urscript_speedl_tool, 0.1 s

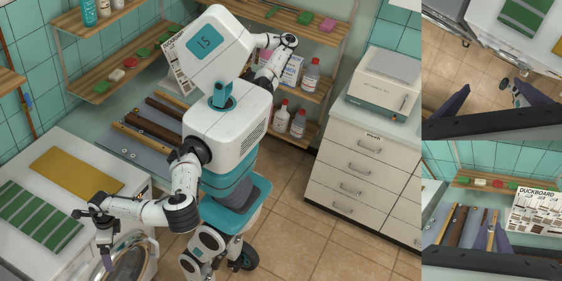R -56 1150 1634, -55 76 34, 53 1 85, 21. L -278 1307 771, 0 100 0, -9 0 100, 128. Base. Camera 2254, 3 71 71, 100 -5 0

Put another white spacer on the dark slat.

speedl(in_tool([-0.017, 0.119, -0.149, -0.10, -0.03, 0.14]), a=5) # right
rq_move(254) # right
speedl(in_tool([0.000, 0.000, 0.000, 0.00, 0.00, 0.00]), a=5) # left
rq_move(0) # left
set_base([0.000, 0.000, 0.00])
